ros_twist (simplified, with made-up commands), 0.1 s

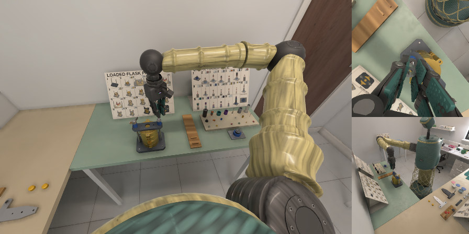R 570 -247 1015, -1 -1 -100, -10 99 -1, 15. Base. Head -33 44. Camera 119 -46 1449, 60 -40 -70, -55 -83 0

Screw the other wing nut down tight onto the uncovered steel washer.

twist: {linear: {x: 0.003, y: 0.018, z: -0.032}, angular: {x: 0.00, y: 0.00, z: 0.00}}
gripper: {position: 0.000}
cmd_vel: {linear: {x: 0.000, y: 0.000}, angular: {z: 0.00}}
head: {pan: 0.00, tilt: 0.00}
